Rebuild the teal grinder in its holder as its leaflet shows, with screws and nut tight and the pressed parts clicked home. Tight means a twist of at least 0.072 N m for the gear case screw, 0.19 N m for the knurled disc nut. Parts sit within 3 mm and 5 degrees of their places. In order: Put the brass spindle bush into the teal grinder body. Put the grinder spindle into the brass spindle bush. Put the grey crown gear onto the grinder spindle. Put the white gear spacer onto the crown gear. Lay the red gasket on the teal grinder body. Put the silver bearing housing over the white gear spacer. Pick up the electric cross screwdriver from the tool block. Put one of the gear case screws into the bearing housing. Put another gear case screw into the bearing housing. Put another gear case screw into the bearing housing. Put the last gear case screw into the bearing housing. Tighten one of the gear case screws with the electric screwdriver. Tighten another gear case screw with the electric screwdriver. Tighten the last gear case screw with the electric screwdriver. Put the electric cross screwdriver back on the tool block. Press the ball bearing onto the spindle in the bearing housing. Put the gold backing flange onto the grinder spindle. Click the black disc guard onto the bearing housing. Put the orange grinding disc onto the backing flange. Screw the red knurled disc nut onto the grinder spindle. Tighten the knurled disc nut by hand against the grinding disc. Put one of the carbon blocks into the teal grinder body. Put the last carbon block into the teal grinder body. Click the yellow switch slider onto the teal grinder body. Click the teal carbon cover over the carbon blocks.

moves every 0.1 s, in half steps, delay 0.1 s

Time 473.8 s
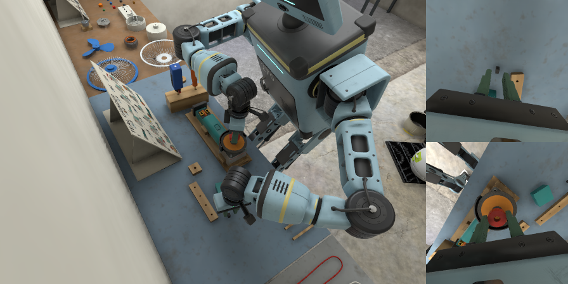C554 R523682391501600500488500401038e478628454 L518707328500600499404499471025e590639303

R500502500 L500512500
R502504501 L500512500
R502506501 L500510500
R501506498502498501500 L500510500
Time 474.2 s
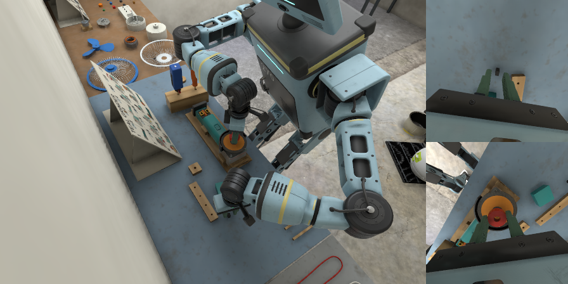C554 R523683391501600500488500401038e478628454 L518709328500600499404500471025e590640303

R501506498 L500510500
R500506500 L500510500
R499506502 L500508500
R499506502
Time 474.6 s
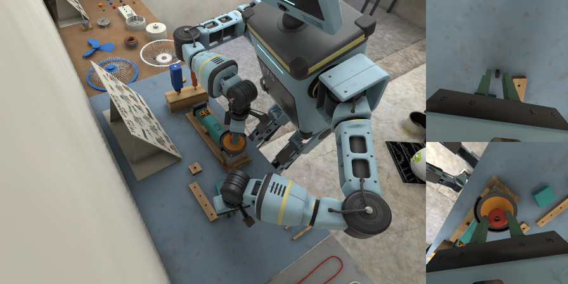C554 R523684390500600501489501401038e479629453 L518712328500600499404499471025e589640303

R500506500 L501502498
R500506500 L501502498
R500506500
R500506500
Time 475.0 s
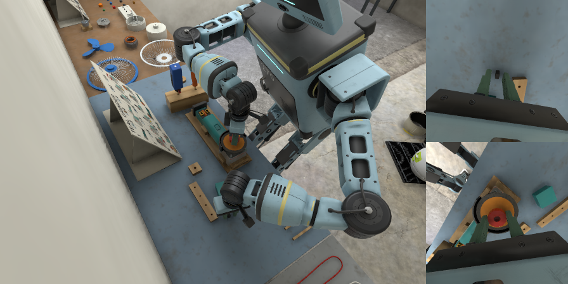C554 R523686391500600501489501401038e479629453 L519712328500600499404499471025e589641303

R500506500
hold
hold
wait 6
R500500500499510502500
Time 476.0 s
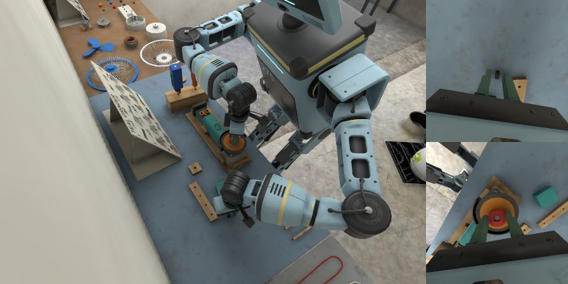C554 R523686391500600501489501401038e479630453 L519712328500600499404499471025e589641303

R500502500499526502500
R500504500500546500500
R500506500500566500500
R500506500500578500500
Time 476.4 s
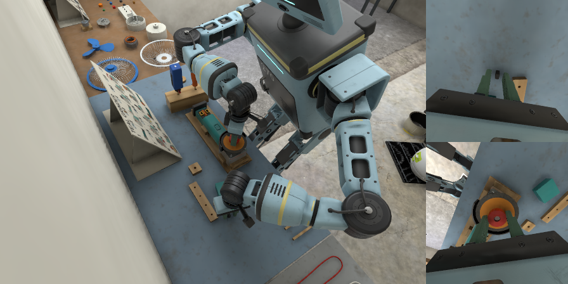C554 R523686391500600500476500403038e479630453 L519712328500600499404499471025e589641303

R500504500500580500500
R500504500500578500500
R500504500499580502500
R500504500499582502500
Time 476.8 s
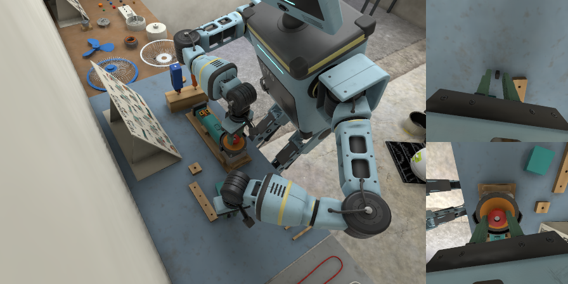C554 R523687390500600500424500435038e479632453 L519712328500600499404499471025e589641303

R500504500500580500500
R500502500500580500500
R500502500500580500500
R502504501500580500500
